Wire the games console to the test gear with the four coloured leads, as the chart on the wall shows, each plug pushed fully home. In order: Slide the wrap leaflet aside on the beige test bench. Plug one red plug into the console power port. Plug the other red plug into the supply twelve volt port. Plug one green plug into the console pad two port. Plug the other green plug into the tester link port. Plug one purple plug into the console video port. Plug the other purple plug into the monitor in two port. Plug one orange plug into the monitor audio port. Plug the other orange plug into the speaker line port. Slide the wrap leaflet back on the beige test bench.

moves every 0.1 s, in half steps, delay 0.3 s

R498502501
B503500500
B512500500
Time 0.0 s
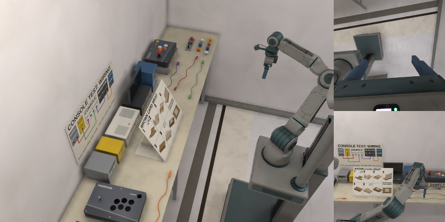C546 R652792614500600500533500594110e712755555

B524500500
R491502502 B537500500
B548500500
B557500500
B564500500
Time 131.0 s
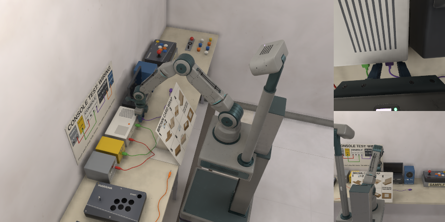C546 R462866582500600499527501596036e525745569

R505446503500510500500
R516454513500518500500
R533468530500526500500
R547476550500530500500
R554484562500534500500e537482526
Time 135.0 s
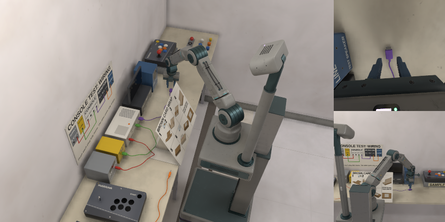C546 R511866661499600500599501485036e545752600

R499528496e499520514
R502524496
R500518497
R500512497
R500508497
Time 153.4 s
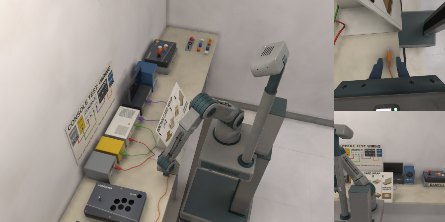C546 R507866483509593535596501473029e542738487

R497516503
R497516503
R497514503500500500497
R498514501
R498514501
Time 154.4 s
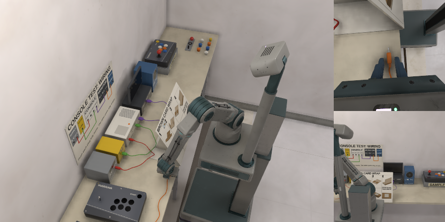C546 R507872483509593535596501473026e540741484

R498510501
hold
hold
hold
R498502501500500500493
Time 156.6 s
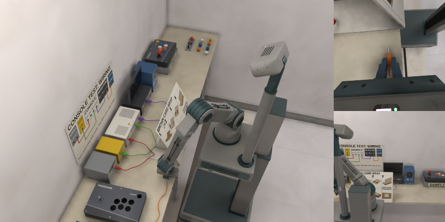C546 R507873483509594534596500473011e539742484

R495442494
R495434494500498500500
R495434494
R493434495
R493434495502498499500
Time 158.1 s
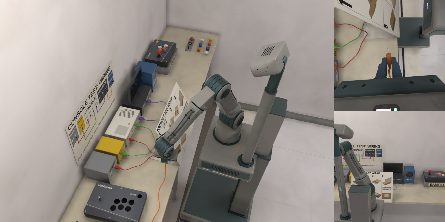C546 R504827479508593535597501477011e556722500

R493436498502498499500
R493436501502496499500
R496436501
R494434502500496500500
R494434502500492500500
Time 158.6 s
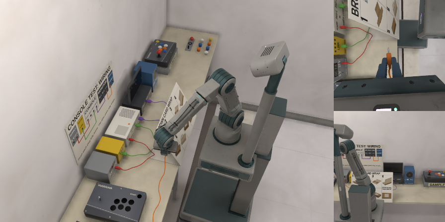C546 R503810478507593535598501479011e562719505

R494432502502490499500
R494432502502490499500
R491432502503490500500
R491432502503490500500
R491432502502492499500
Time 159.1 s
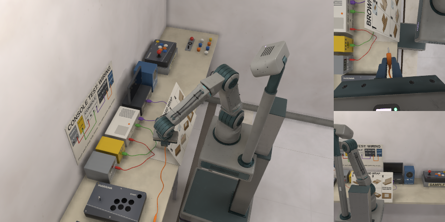C546 R502790479505593536599500486011e566716510

R490432503502492499500
R485434504503490500500
R485436504503490500500
R484440506502490499500
R484442508502488499500
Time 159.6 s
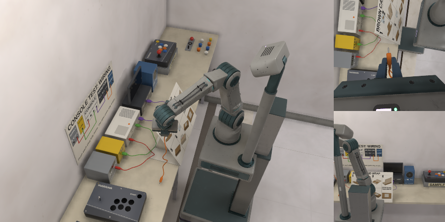C546 R500772479501593538600501494011e567715512

R482446510503486500500
R475448513503482500500
R465452521503480500500
R456456529502478499500
R453458534500478500500
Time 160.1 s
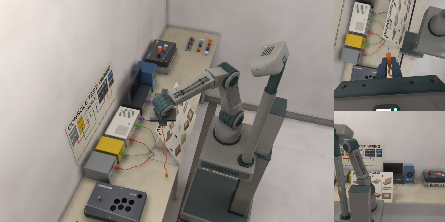C546 R496757481497592539600501506011e566715511

R456464531501480502500
R465472527501484502500
R476484518503488500500
R482492513
R490498506500496500500
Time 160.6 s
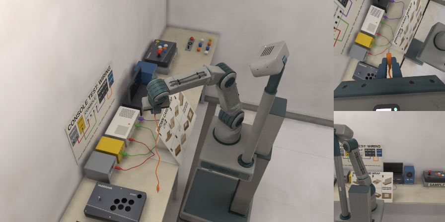C546 R486746488490592539597501524011e562716512

hold
hold
hold
hold
hold
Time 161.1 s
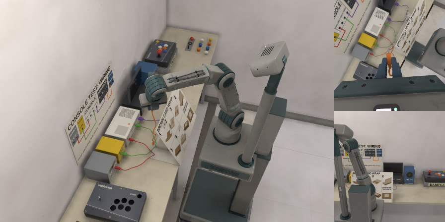C546 R484745490488591539596501527011e562716512

hold
hold
hold
hold
hold
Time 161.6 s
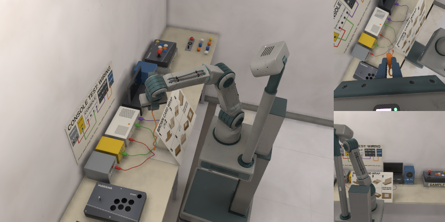C546 R484745490488591539596501527011e562716512

hold
hold
hold
hold
hold
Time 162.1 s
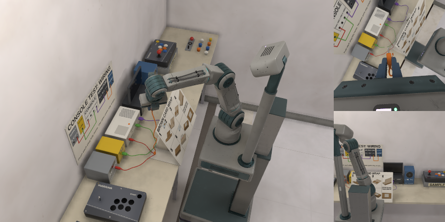C546 R484745490488591539596501527011e562716512

hold
hold
hold
hold
hold
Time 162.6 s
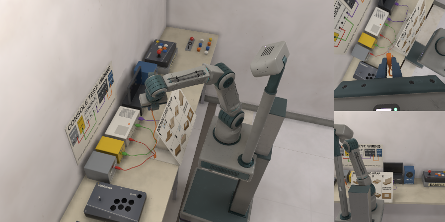C546 R484745490488591539596501527011e562716512

hold
hold
hold
hold
hold
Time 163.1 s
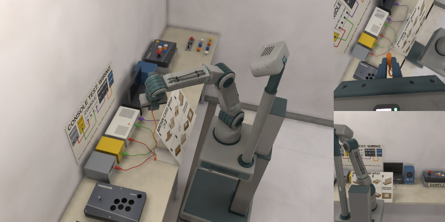C546 R484745490488591539596501527011e562716512

hold
hold
hold
hold
hold
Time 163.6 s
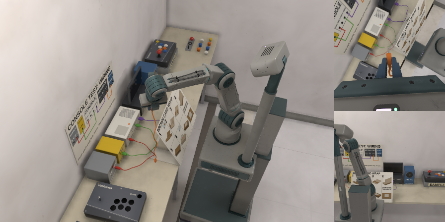C546 R484745490488591539596501527011e562716512

hold
hold
hold
hold
hold
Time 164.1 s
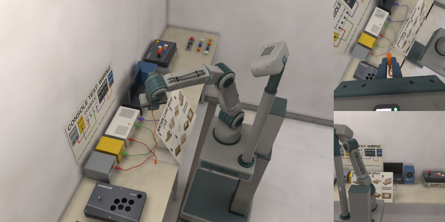C546 R484745490488591539596501527011e562716512

hold
hold
hold
hold
hold
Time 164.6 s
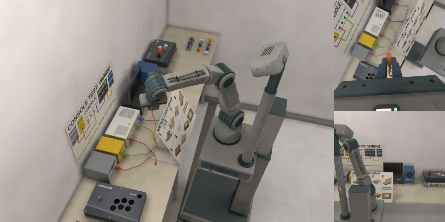C546 R484745490488591539596501527011e562716512

hold
hold
hold
hold
hold
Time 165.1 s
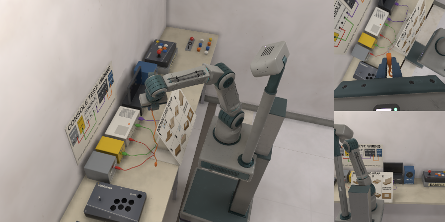C546 R484745490488591539596501527011e562716512

hold
hold
hold
hold
hold
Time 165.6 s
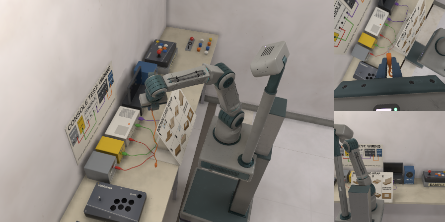C546 R484745490488591539596501527011e562716512

hold
hold
hold
hold
hold
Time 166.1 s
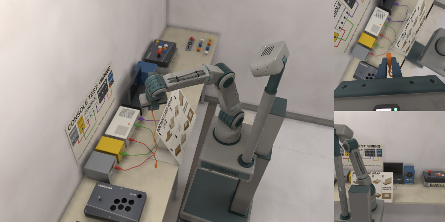C546 R484745490488591539596501527011e562716512

hold
hold
hold
hold
hold
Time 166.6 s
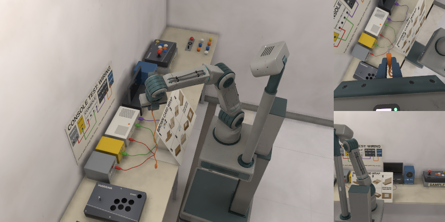C546 R484745490488591539596501527011e562716512

R491502505
R483502511
R470504520500498500500
R459504529500496500500
R445504543500492500500
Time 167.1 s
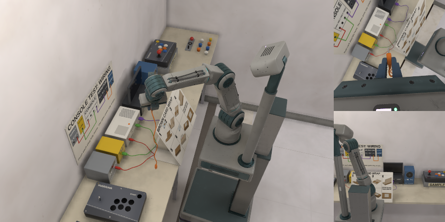C546 R483745490488591539596501527011e561717512

R437504555500490500500
R439504561500490500500
R445502562500492500500
R455500561500492500500
R462502563500492500500
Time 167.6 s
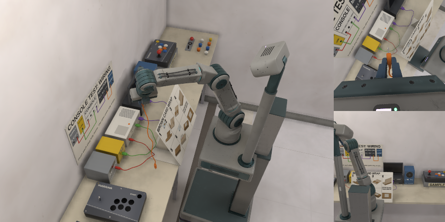C546 R472745500487592538595500533011e556718513

R471502566500492500500
R478504568498492501500
R484504571498494501500
R487504576497494500500
R494504580499494498500
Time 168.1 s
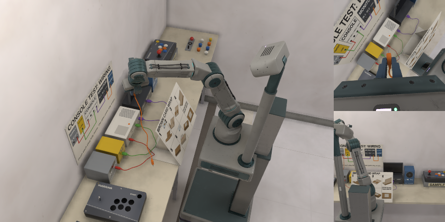C546 R462745518484592536592500540011e551719519

R497502583499494498500
R502502584
R504504583499496498500
R505504581499494498500
R508502582499494498500
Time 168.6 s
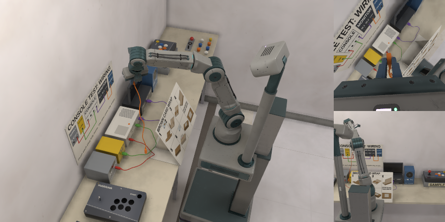C546 R461745538483592534590500544011e554717526

R511502579498494501500
R514502577500494500500
R519502576500494500500
R519502576500494500500
R519502576500494500500
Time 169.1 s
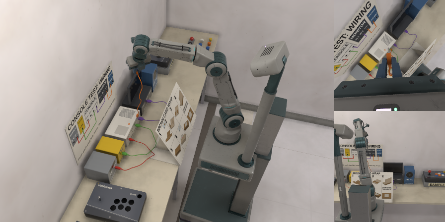C546 R463745557481593532588501548011e558715531

R520502577
R520502577500496500500
R520504577500494500500
R520504577500494500500
R520504574500494500500
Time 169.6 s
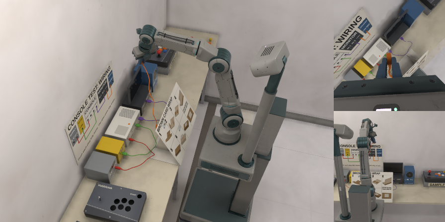C546 R469745576480593531585501552011e562713536

R520504574502494499500
R523502575
R523502577501494502500
R523502577503492503500
R523502577505492503500
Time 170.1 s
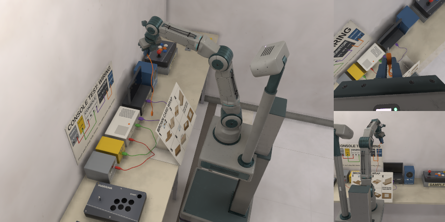C546 R475745597479593530582500557011e564713541

R524502576505492503500
R524504576505492503500
R526504575507490505500
R525504570507490505500
R526502569507490505500
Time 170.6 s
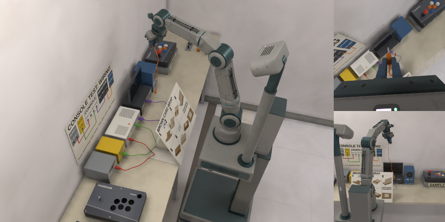C546 R482745617474591532578501563011e565713546

R527502566507492505500
R530500564505492506500
R531502565505490506500
R530506571507490505500
R529508572507492505500
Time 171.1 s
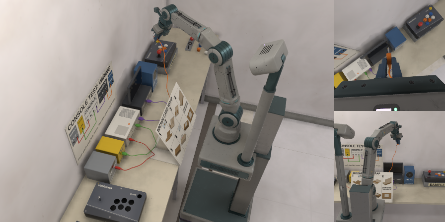C546 R487746635468589533573501568011e565714550

R529504569507492505500
R529504567505490506500
R531506565506490508500
R532510567506490508500
R534510566506490508500
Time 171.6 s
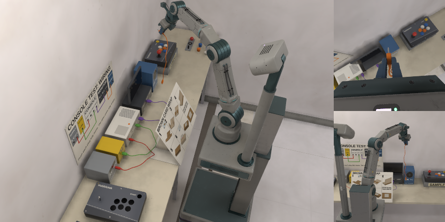C546 R495747655460585534566501575011e564716560

R537512563506490508500
R540514563506490508500
R546518561506490508500
R547518560506490508500
R547520557506490508500
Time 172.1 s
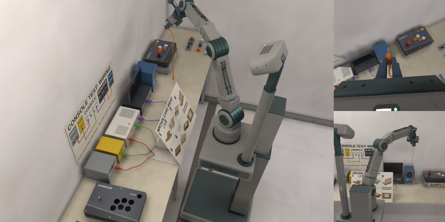C546 R503750671453581534560501580011e565719568

R546518555505490506500
R540518548505490506500
R532516538504492505500
R522510523504496505500
R515506511503498503500
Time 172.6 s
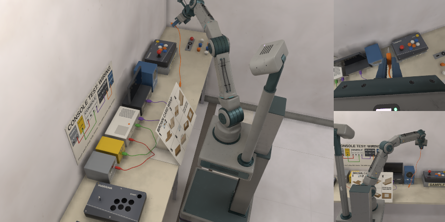C546 R515755688444576533551500586011e569725582

hold
R503502497
hold
hold
hold
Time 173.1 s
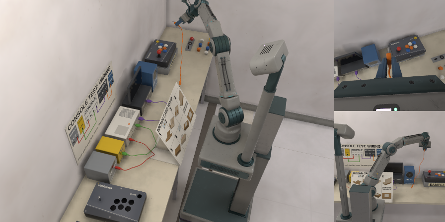C546 R518756692442574533549500587011e571726585

hold
hold
R503498495
R505498493
hold
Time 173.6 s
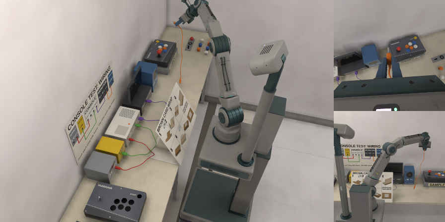C546 R518756692442574533549500587011e571726585

hold
hold
hold
hold
hold
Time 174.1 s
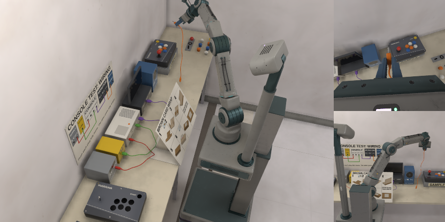C546 R518756691442574533549500587011e571726585

hold
hold
hold
hold
hold
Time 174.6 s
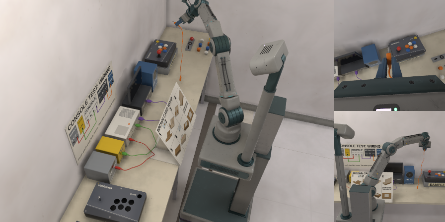C546 R518756691442574533549500587011e571726585

hold
hold
hold
hold
hold
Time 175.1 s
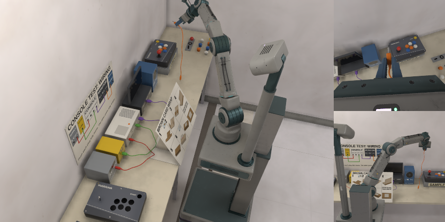C546 R518756691442574533549500587011e571726585

hold
hold
hold
hold
hold
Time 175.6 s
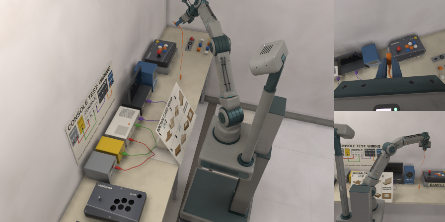C546 R518756691442574533549500587011e571726585

hold
hold
hold
hold
hold
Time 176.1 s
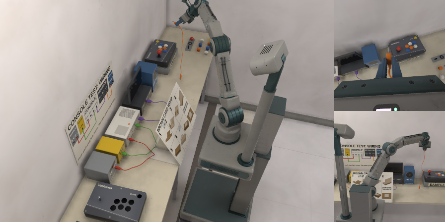C546 R518756691442574533549500587011e571726585

hold
hold
hold
hold
hold
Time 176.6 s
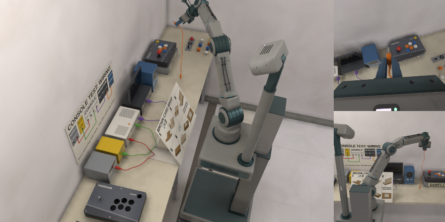C546 R518756691442574533549500587011e571726585

hold
hold
hold
hold
hold
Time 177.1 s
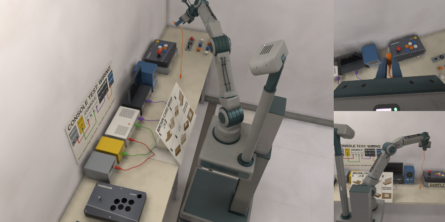C546 R518756691442574533549500587011e571726585

hold
R502504493
R502510493499498498500
R502520493
R502532496499498498500
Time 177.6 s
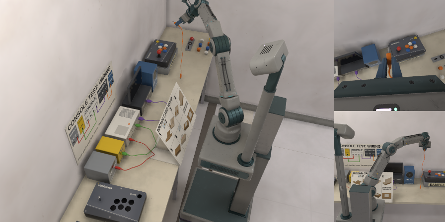C546 R518756691442574533549500587011e571726585

R499544493500496500500
R499548490499496498500
R500550487499496498500
R498548486499496496500
R496546480499494496500
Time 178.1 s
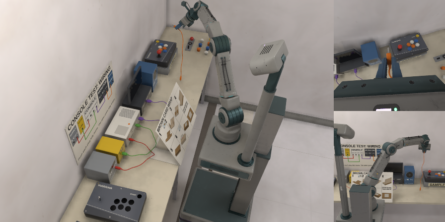C546 R518765690442575531547500588011e571726585

R491542474499492496500
R489540468499492496500
R485538463496494495500
R484538459496494495500
R481538456498494494500
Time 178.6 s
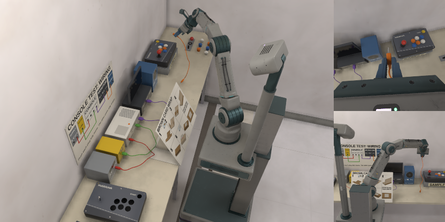C546 R516775687443577527542500591011e571725584

R481538456499492496500
R478536455499492496500e485498489
R480538457498494494500
R478538458498494494500
R482538463499494496500
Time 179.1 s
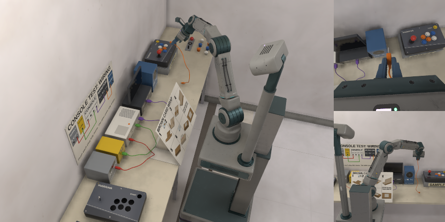C546 R511786676444580522536500593011e569723579

R485538466499496496500
R486542467498498494500
R483544467498498494500
R484544469499498496500
R484542469499498496500
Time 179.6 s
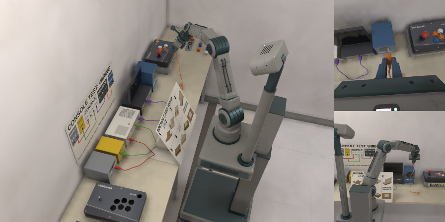C546 R506795668447583518533500594011e567722576

R484542469499498496500
R483544470498498494500
R484544472498498494500
R484544472499498496500
R483544470499498496500
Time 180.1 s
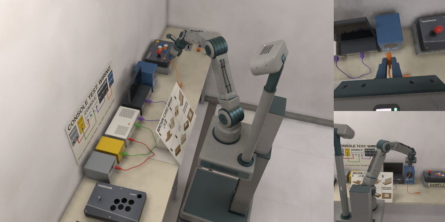C546 R502806661450585516531500595011e564722575

R484544472499498496500
R485544473498498494500
R487544475498498494500
R487544475499498496500
R488546476499498496500
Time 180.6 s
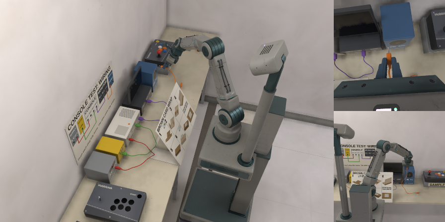C546 R497818654455588514529500596011e560724576

R488548476499498496500
R488546476499500496500
R488546476499500496500
R490548475499500496500
R489550478499500496500
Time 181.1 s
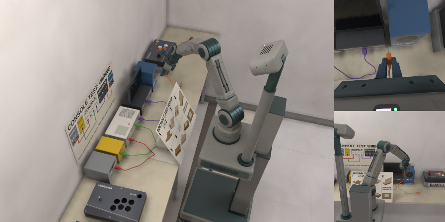C546 R493830649458590512528500596011e555727577

R489550478498500494500
R491548479498500494500
R491550479499498496500
R491550479499498496500
R491550479499500496500
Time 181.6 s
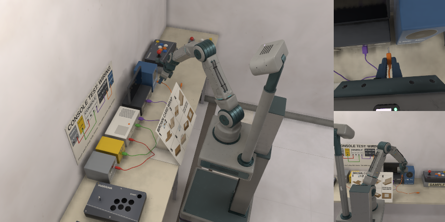C546 R490842643462592510528501596011e550731580

R486548480499500496500
R486548480500500497500
R486548483
R487550485
R488542492e480528517
